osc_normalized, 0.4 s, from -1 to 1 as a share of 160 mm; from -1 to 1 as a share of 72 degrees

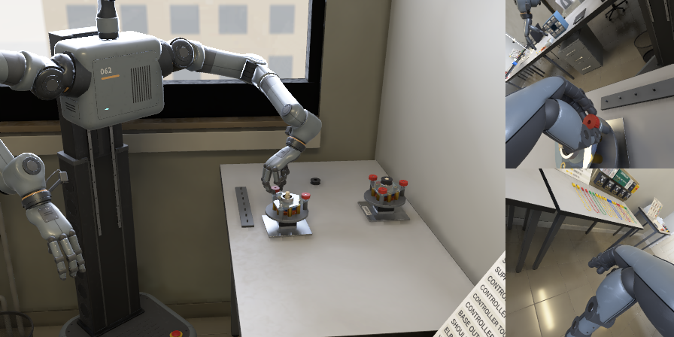R 443 -405 158, 0 0 -100, 100 0 0, 96, tips 17 -13 122, 29 106 123, 6 107 125, -18 107 121. L 458 306 114, 4 -3 -100, 21 98 -2, 19, tips 17 -30 123, 25 -66 124, 6 -66 124, -14 -43 57. Base. Camera 1541 -894 883, -64 65 -40, 71 71 1

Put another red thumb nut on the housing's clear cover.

[0.000, 0.000, 0.000, 0.000, 0.000, 0.000, -1.00, 0.000, 0.000, 0.000, 0.000, 0.000, 0.000, 0.000, 0.000, 0.000, 0.000, 0.000, 0.000, 0.012, 0.000, 0.000, -0.001, -0.003, -0.574, 0.91, 0.000, 0.000, 0.000, 0.000, 0.000, 0.000, 0.000, 0.000, 0.000, 0.000, 0.000, 0.000, 0.000, 0.000, 0.000]
